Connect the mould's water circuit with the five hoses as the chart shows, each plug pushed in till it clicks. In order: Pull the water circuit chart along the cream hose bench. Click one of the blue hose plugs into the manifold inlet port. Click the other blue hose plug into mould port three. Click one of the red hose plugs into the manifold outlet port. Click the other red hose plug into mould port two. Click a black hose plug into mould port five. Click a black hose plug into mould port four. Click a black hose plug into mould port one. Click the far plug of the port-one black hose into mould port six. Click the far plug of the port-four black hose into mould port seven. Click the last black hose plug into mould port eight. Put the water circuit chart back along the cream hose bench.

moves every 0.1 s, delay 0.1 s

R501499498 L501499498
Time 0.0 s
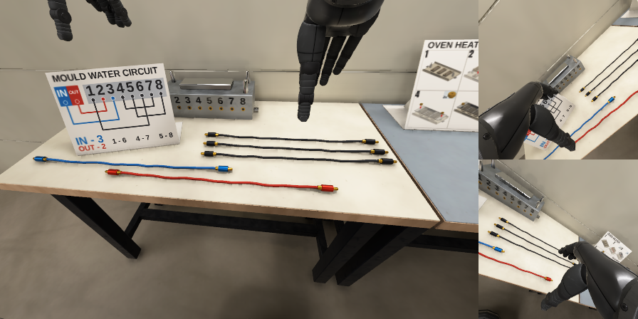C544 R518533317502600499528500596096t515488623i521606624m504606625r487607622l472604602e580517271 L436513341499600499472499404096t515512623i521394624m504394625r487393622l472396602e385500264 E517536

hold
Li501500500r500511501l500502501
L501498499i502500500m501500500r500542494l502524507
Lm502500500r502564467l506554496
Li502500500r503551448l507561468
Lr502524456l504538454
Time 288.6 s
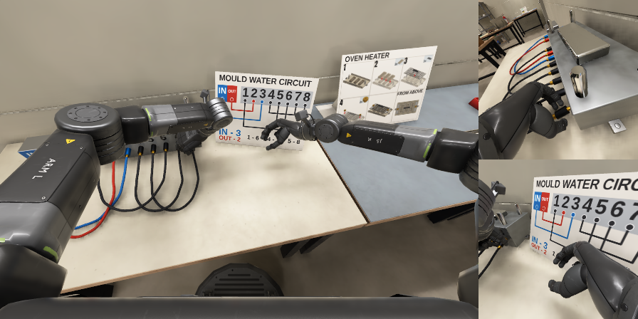C553 R518625363438578488479499598033t514523625i524571625m506572625r490540566l479539560e605563291 L448637368492596528595499532027t515474624i524432625m506432625r490459566l479461560e423565312 E500552

hold
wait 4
L499498499501500500500i500499500
L498499500502501500500t501492499i499503500m500504499r500500499l500500499
L498499500t500499500i500501500m500502500r500501500l500499500
Lt500495500i500506500m500504500l500499500
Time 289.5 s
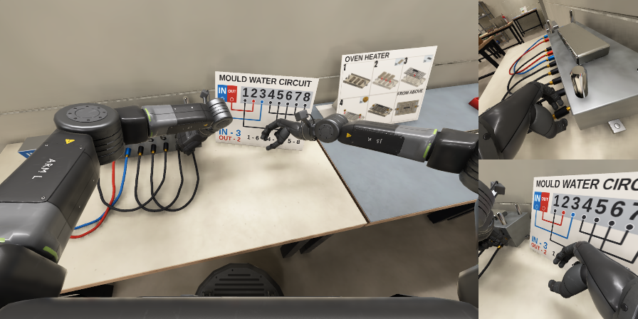C553 R518625363438578488479499598033t514523625i524571625m506572625r490540566l479539560e605563291 L448637368492595529595499531025t515473624i524432625m506433625r490459566l479461560e423565312 E500552

Lt499503501i500503501m500504501r500500501
Li500503500m500504500
Li500504500m500505500l500501500
Lt501492499i500504499m500504499
Lt502476492i498511496m500510495r500500497l500500498
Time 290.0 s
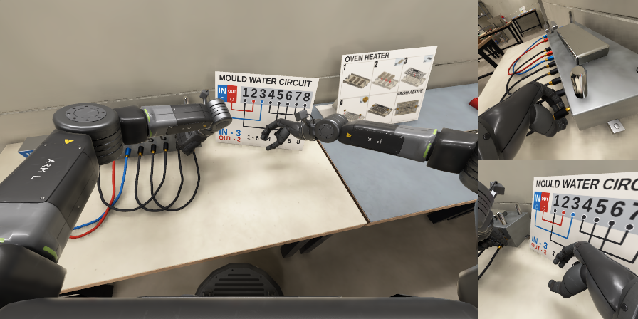C553 R518625363438578488479499598033t514523625i524571625m506572625r490540566l479539560e605563291 L448637368492595529595498531019t515473624i524438625m506439625r490460566l479460560e423565312 E500552

Lt500496500i500502500m500501500r499500500l501500500
Lt499501501
Lt500498500i500501500m500502500r500500501l501500500
Lt500503502i501499501m500498501l500500501
Lt501494498i500503499m500503499l500500499
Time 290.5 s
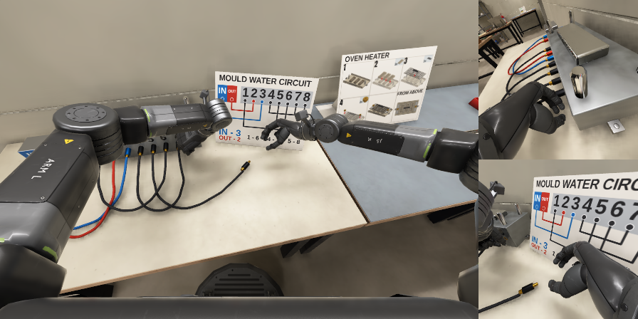C553 R518625363438578488479499598033t514523625i524571625m506572625r490540566l479539560e605563291 L448637368492595529595498531005t515463623i523442625m506443624r490460566l479461559e423565312 E500552

Lt502485494i499508498m499507497r500500497l500500498
Lt500503501i500499501m500498501r500500501l500500501
Lt499508503r500500501l500500501
hold
hold
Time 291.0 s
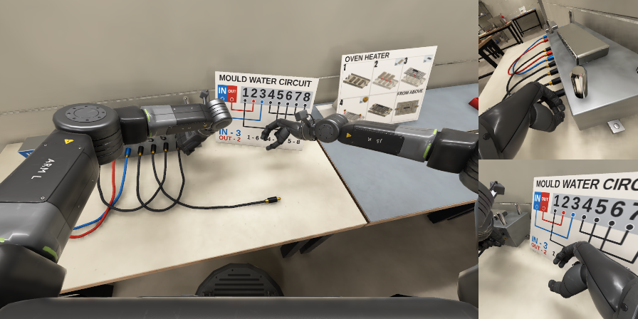C553 R518625363438578488479499598033t514523625i524571625m506572625r490540566l479539560e605563291 L448637368492595529595498531002t516461623i523444625m506444625r490460566l479461560e423565312 E500552

R502498497498503499500 L500495497
R506498494496507499500m500499500 L500491495t500501500i500499500m500499500
R511496490493513498500e509491493 L500486493500501501500
R515496487491517498500i500499500e513499487 L501482491500503501500t500502500i500498500m500498500e494486501
R521494484488522497500 L502479488499509501500i500498500m500498500e491476501
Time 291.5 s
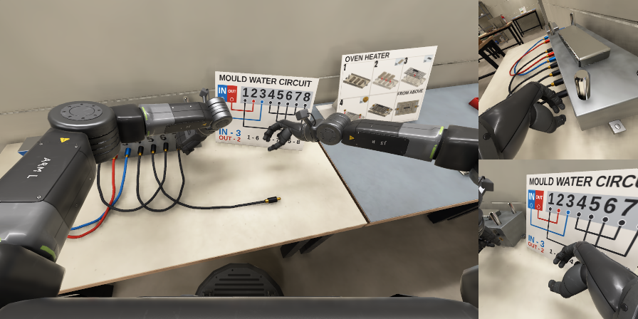C553 R521625361438578489488504599033t514523625i524571625m506571625r490540566l479539560e607560290 L448634367492595529595499530009t515465624i524442626m506441625r490460566l479461560e421564312 E500552

R525494482486526497500t501501500 L501478486498515502500t500502500e487470499
R527494481485529496500 L501481484497522503500t500504500i500496500m500496500e483475497
R526494481485529496500m500499500 L501484485496526503500t500502500i500498500m500498500e481478495
R526494480484529496500 L501486484495530504500t500506500i500494500m500494500
R526493480484528497500 L501486485495532504500t500502500i500498500m500499500
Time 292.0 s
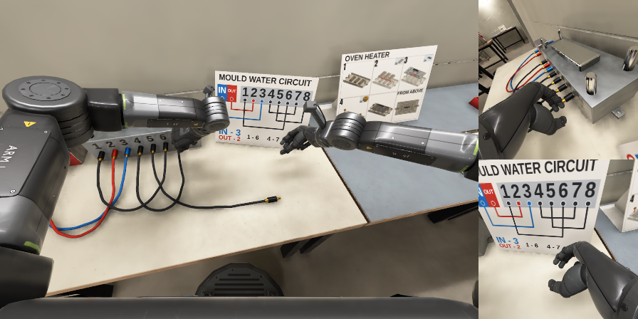C553 R534622354440580498532526591032t515523625i524570625m506570625r490540566l479539560e614559282 L449624360496596527600503501016t515469624i524438626m506437625r490460566l479461560e414551311 E500552

R527494480484528497500 L502488485495532504500t500506500i500494500m500494500
R526494480484528496500 L503488485495532504500t500501500i500499500m500499500
R526494480484528496500 L505488485495532504500t500506500i500494500m500494500
R525494481484528496500 L506489485495532504500i500496500
R525493481484528496500 L508490486496532504500
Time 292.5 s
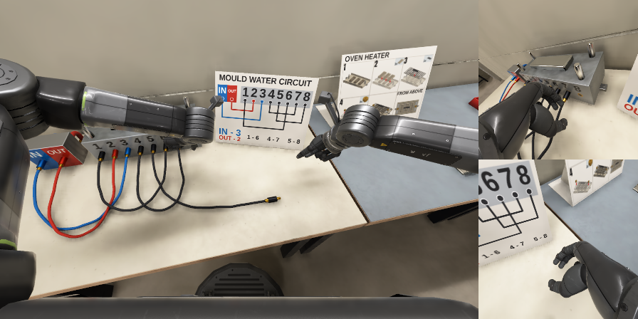C553 R548620345446584505572543555031t515523625i524570625m506570625r490540566l479539560e617556278 L451619353503598519585508447027t515474624i524432626m506432625r490460566l479461560e403542306 E500552

R525494481483528496500 L509492486496532504500
R525495480483529497500 L511493485495532504500
R524495479484529497500e500493500 L511492485495531504500
R521496476486529496500 L511491486495532503500
R518497472487529495500 L511492486495532503500
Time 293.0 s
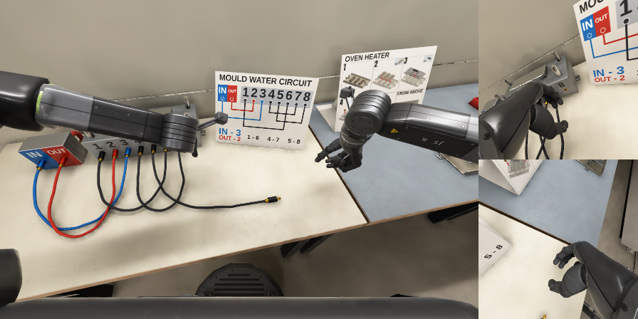C553 R562618336454588508589546501031t515523625i524570625m506570625r490540566l479539560e618553278 L457615345503600509543507410034t515478624i524429626m506429625r490460566l479461560e395536301 E500552

R515499469488530494500 L511493486496531503500
R513500467490530493500 L511493487496529503500e492489490
R511501465491530493500 L508494489497523503500
R511501464491530493500 L506495492498517502500
R511501464491531492500 L504497494499511501500
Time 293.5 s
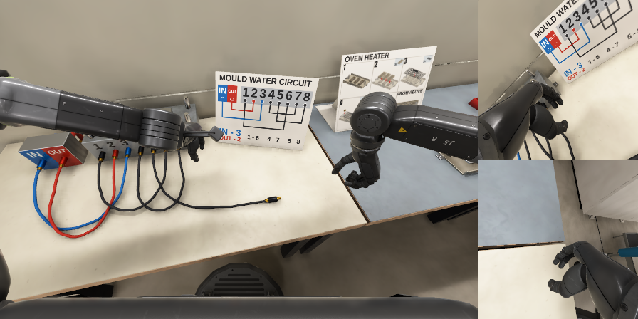C553 R571618321469594512579533449031t515523625i524570625m506570625r490540566l479539560e620553275 L462612339499600501493501400034t515478624i524429626m506429625r490460566l479461560e390531295 E500552

R510502465491530492500 L502498497499505500500
R510503466491531492500e506501489
R511502466491530493500e507500486 L499499499500500500500
R511502466492530492500e508500484 L499499499
R510503466492530492500e509502481
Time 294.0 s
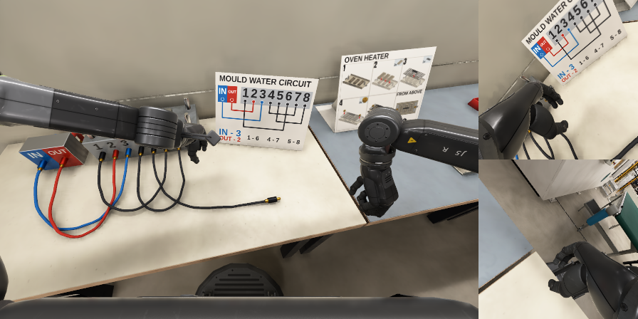C553 R578620303488599509544513411031t515523625i524570625m506570625r490540566l479539560e623554270 L463612338498600500483500401034t515478624i524429626m506429625r490460566l479461560e389530295 E500552

R510502467492531492500
R510501467491531493500
R510502470492527493500
R509502475494523494500
R506501481495517496500
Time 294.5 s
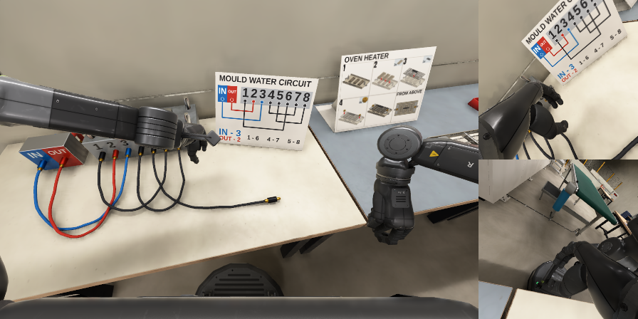C553 R584621286503600497494497400031t515523625i524570625m506570625r490540566l479539560e627555259 L463612338498600500483500401034t515478624i524429626m506429625r490460566l479461560e388530295 E500552

R503500486497512497500
R501499493498506498500
hold
hold
hold
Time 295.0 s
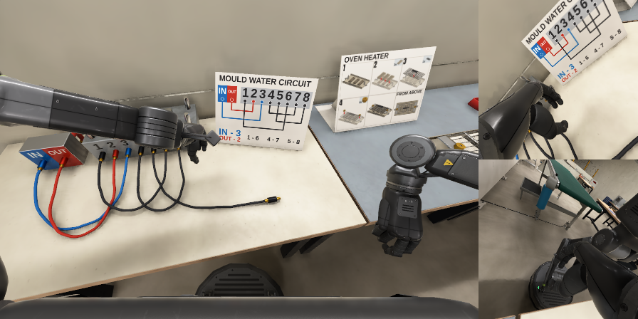C553 R586622280507599491475493403031t515523625i524570625m506570625r490540566l479539560e629555253 L463611338498600500483500401034t515478624i524429626m506429625r490460566l479461560e388530295 E500552

hold
hold
R499500500
hold
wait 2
B500502503
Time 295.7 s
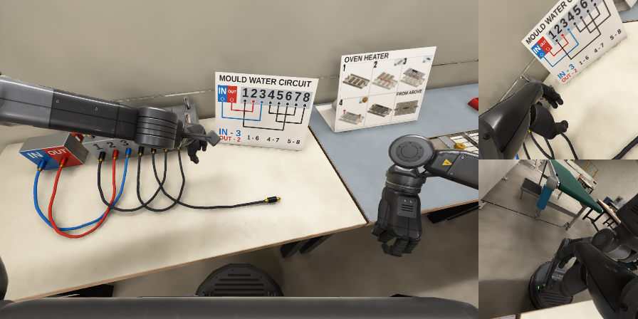C553 R586622280507599491475493403031t515523625i524570625m506570625r490540566l479539560e629555254 L463612338498600500483500401034t515478624i524429626m506429625r490460566l479461560e388530295 E500552

B502507513
B504516528
B505526544
B506534557
B507539566
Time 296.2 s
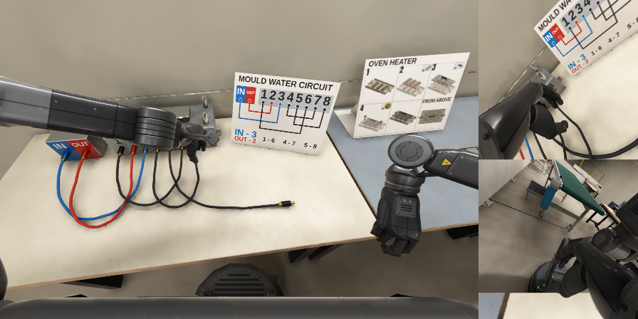C553 R585622280507599491475493403031t515523625i524570625m506570625r490540566l479539560e629555251 L462611338498600500483500401034t515478624i524429626m506429625r490460566l479461560e389530296 E500552

B507542571
B507543573
B507540570
B507537564
B506531553
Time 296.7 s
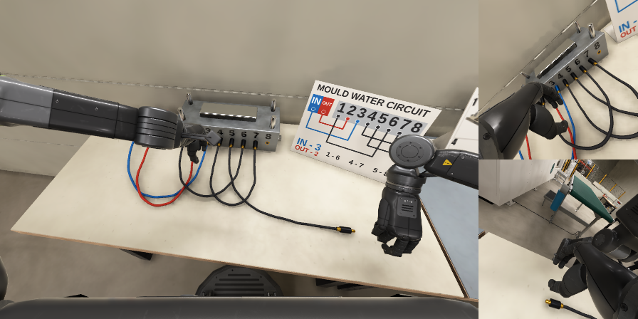C553 R587622280507599491475493403031t515523625i524570625m506570625r490540566l479539560e632555249 L464612337498600500483499401034t515478624i524429626m506429625r490460566l479461560e393530296 E500552

R501499499 B504523540
B502514524
hold
hold
hold
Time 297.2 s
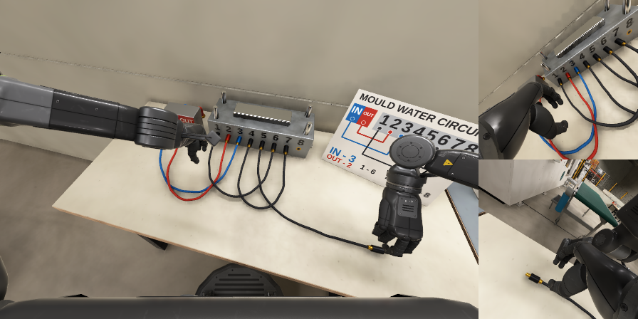C553 R587622280507599491475493403031t515523625i524570625m506570625r490540566l479539560e630555253 L464612337499600500483500401034t515478624i524429626m506429625r490460566l479461560e390530295 E500552

hold
hold
hold
hold
hold
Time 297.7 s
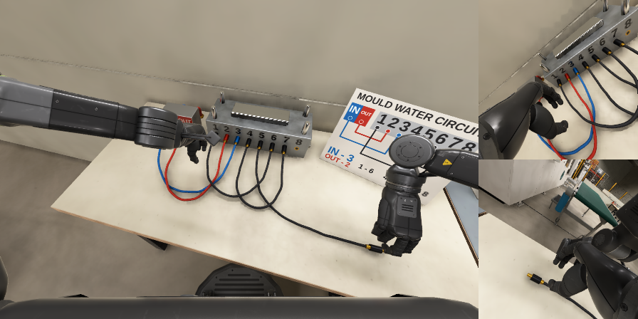C553 R586622280507599491475493403031t515523625i524570625m506570625r490540566l479539560e629555253 L463612338498600500483500401034t515478624i524429626m506429625r490460566l479461560e389530295 E500552

hold
R499503499
R499507499
R498513499
R497516499501501500500
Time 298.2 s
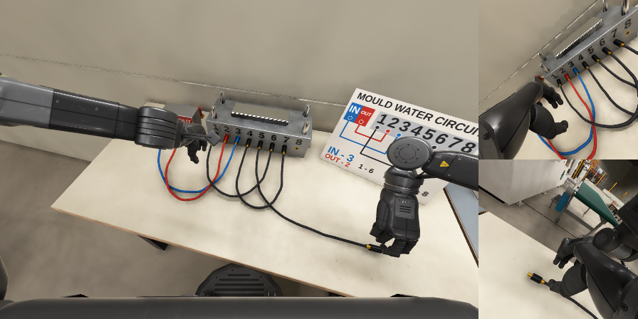C553 R586624280507599491476493403031t515523625i524570625m506570625r490540566l479539560e629555254 L463612338498600500483500401034t515478624i524429626m506429625r490460566l479461560e388530295 E500552

R497515499
R498510499
R499505500
R499501500
hold
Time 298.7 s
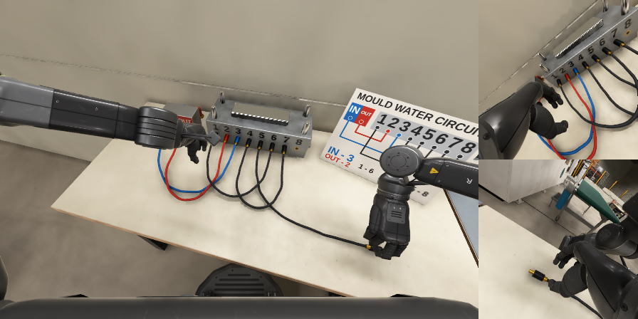C553 R586630280507599491475493403031t515523625i524570625m506570625r490540566l479539560e628557255 L463612338498600500483500401034t515478624i524429626m506429625r490460566l479461560e388530295 E500552

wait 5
R503507498t500503499i500499500m500499500
R508516498500500501500t500509498i500496499m500496499r500500499l500500499
R511523497t500502500i500499500m500499500r500500501l501500500
R511524497t501510498i499495499m500495498r500501499l500500499
R508520498t500498501i500500501m500500501r500500501l500500501
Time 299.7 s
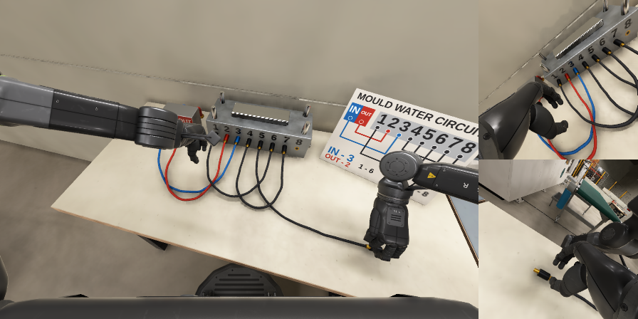C553 R589636279506599491475493404023t515529624i524568625m506567625r490540565l479539559e628558255 L463612338498600500483500401034t515478624i524429626m506429625r490460566l479461560e389530295 E500552

R503515499t500505499i500498500m500497500r500500499l500500499
R500510499t499495501i500501501m500501501r500500501l500500501
R499509499
R499505500
R499502500m500501500
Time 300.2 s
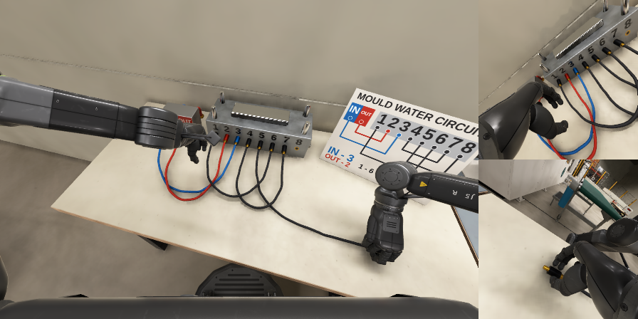C553 R591644279506599491475493403022t515529624i523567626m506566625r490540566l478539560e628560256 L463612338498600500483500401034t515478624i524429626m506429625r490460566l479461560e388530295 E500552

hold
Rt500503501i500494500m500495500
Rm500495500
R499501499t500503500i500493499m500495500
Rt500505500i500495500m500495500
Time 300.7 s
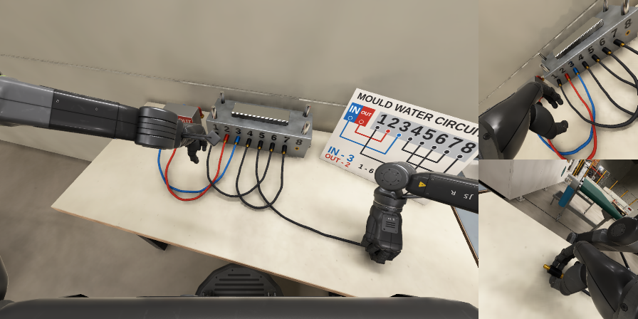C553 R591644279506600492475494403018t515530625i523563626m506563625r490540566l478539560e628560256 L463612338498600500483500401034t515478624i524429626m506429625r490460566l479461560e389530295 E500552

Rt501516495i499492497m500493497r500500499l501500498
Rt503531487i498485494m499487493r500500497l501500497
Rt504539481i497482492m499484491
Rt503534484i497484493m499486493r500500497l501500497
R499500498i497483493m499485493r500500497
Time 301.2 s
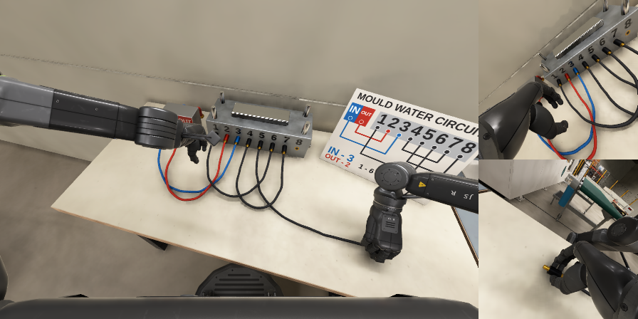C553 R591644279506600492475494403012t516533624i524560625m506560625r490540564l479539558e628560256 L463612338498600500483500401034t515478624i524429626m506429625r490460566l479461560e389530295 E500552

Rt503532485r500500497l501500498
R499497498t503530487i498484494m499486494r500500497l500500498
R499494499t503528488i497485494m499487494r500500497l500500498
R499488500t502526489i497486495m499488494l500500498
R498483500t502524491i497487496m499489495r500501497l500501498
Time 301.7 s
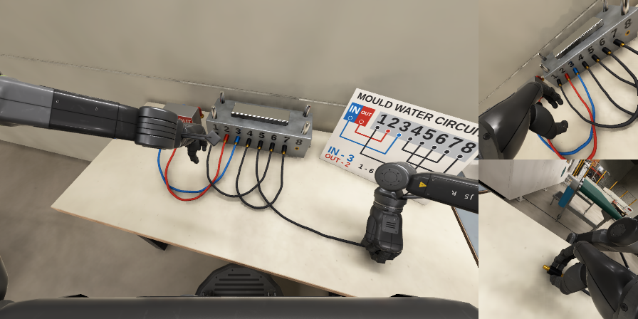C553 R591644279506599492475493403012t516533624i524560625m507561625r490540560l479539554e628560256 L463612338498600500483500401034t515478624i524429626m506429625r490460566l479461560e388530295 E500552

R497479500t502523491i498488496l500501498
R496477500t502522492
R497480500t502521492m499490495r499501499l500501499
Rm499490496
Ri499489496r499502499l500501499
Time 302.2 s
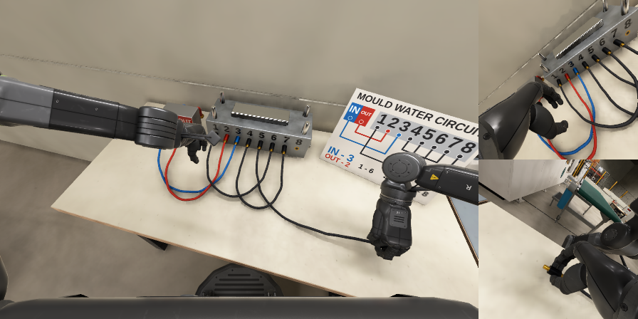C553 R590634279506599492475494403013t516533624i523560626m506561625r490541557l479541552e629558253 L463611338498600500483500401034t515478624i524429626m506429625r490460566l479461560e388530295 E500552

R499499500
Rt502523492i498488496m499489495
L499500500
R496499504500497500500 L502502505500503500500
R493499508501494501500 L507505513500506500500
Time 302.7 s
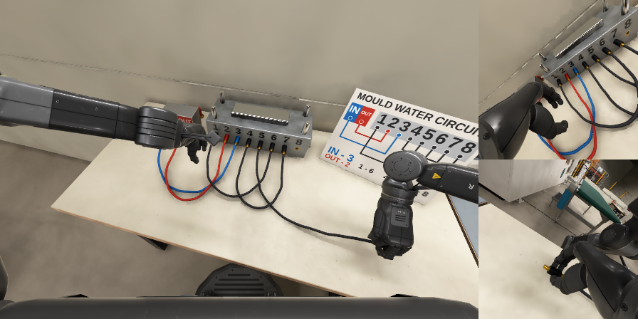C553 R590634279506599491475493403013t515533624i523560626m506561625r490543556l478542551e629558253 L463612338498600500483500401034t515478624i524429626m506429625r490460566l479461560e388530295 E500552

R488498515503490502500 L513510524500511500500
R484498521505486503500t502521492m500490495e493500522 L519514533500516500500
R481498525506483503500e490499528 L522517539500519499500
R481499526506482503500e489500528 L523517541500519499500
R480499525505482503500e487504528 L520515536500517499500
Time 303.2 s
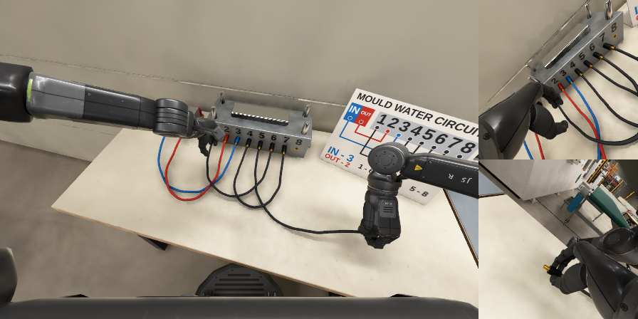C553 R584634288503600498494498400013t515532624i523560626m506561625r490543556l478542551e626558263 L471617350498600500463499407034t515478624i524429626m506429625r490460566l479461560e396533301 E500552

R480499525505482503500 L516511529501514499500e519514513
R480499525506482503500 L509507517501509499500e507517507
R480499525506482503500 L503503507
R480498525506482503500 L500500502501501500500
R481498525506482503500
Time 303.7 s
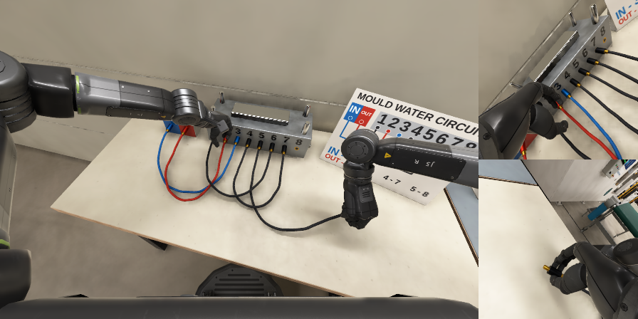C553 R574634301497600507526508404013t515532624i523560626m506561625r490543556l478542551e619560275 L478623363499600500445499417034t515478624i524429626m506429625r490460566l479461560e404538306 E500552

R481499526506482504500 L500499499
R481499526506482504500t502523492
R481498525506482503500
R481498526506482503500
R480499526506482503500
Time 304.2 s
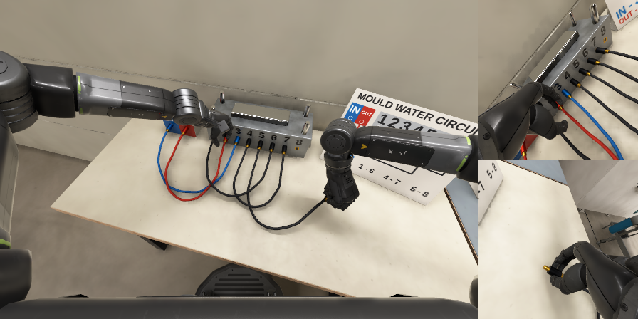C553 R564634315488598515554519418013t515532624i523560626m506561625r490543556l478542551e612560285 L479623363498600500444499417034t515478624i524429626m506429625r490460566l479461560e404538306 E500552

R480499526506482503500
R480499527506482503500
R481499527506482504500e487496513
R482499526506482504500t504522492
R482499526506482503500
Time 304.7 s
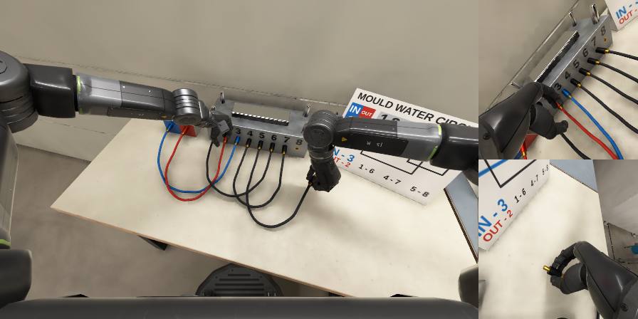C553 R554634329477595518575530441013t514533624i523560626m506561625r490543556l478542551e605560293 L479623363498600500445499417034t515478624i524429626m506429625r490460566l479461560e404538306 E500552

R482499526506482503500
R483499526506483503500
R487499525505486503500
R492500525504489502500
R499501524503492501500
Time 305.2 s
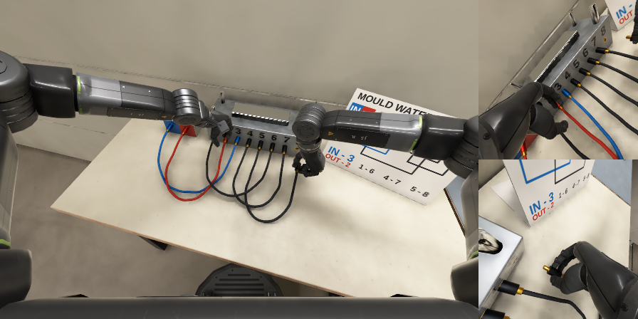C553 R546634343466592518587538469013t515532624i523560626m506561625r490543556l478542551e599560298 L479623363498600500445499417034t515478624i524429626m506429625r490460566l479461560e404538306 E500552

R502502521502495501500
R503502516501497501500
R503501510
R501500504
hold
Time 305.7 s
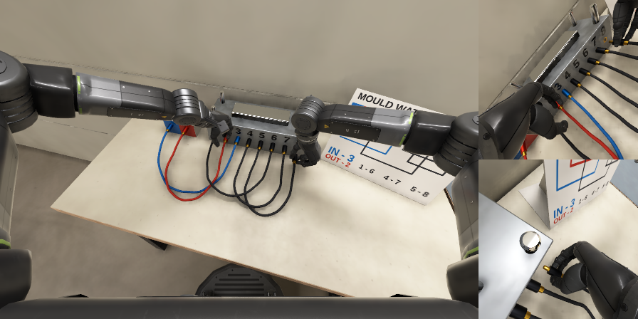C553 R546635353463591518589541478013t515532624i523560626m506561625r490543556l478542551e596560299 L479623363498600500445499417034t515478624i524429626m506429625r490460566l479461560e404538306 E500552

R499499499
hold
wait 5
Rt505523491
hold
R500498498
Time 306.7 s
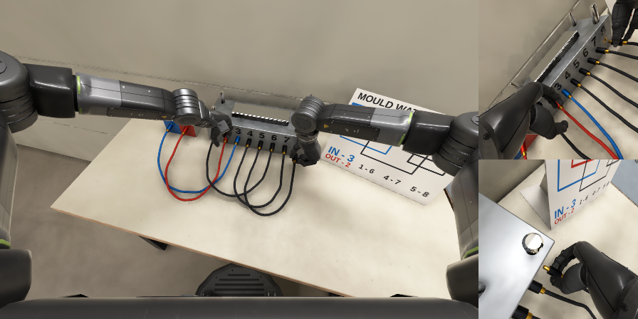C553 R546635354463591518589541478013t515532624i523560626m506561625r490543556l478542551e596560300 L479623363498600500445499417034t515478624i524429626m506429625r490460566l479461560e404538306 E500552

hold
hold
hold
Rt503522492i498487495m500489495
hold
R500499501
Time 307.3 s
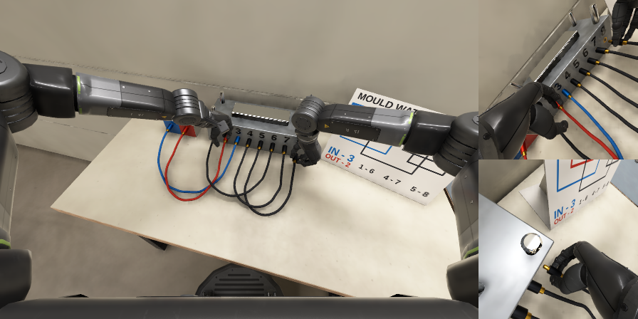C553 R546635353463591518589541478013t516533624i523560626m506561625r490543556l478542551e596560299 L479623363498600500445499417034t515478624i524429626m506429625r490460566l479461560e404538306 E500552

R502498503
R503497505
R504497507
R503497507
R502497506
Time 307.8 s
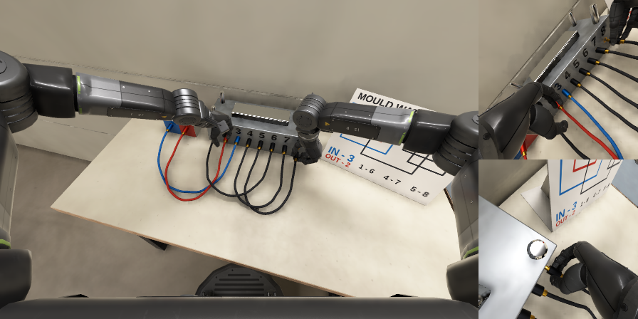C553 R547635356463591518589541478013t516533624i523560626m507561625r490543556l478542551e596560300 L479623363498600500445499417034t515478624i524429626m506429625r490460566l479461560e404538306 E500552

R501497505
R501497504
hold
R500497502
hold
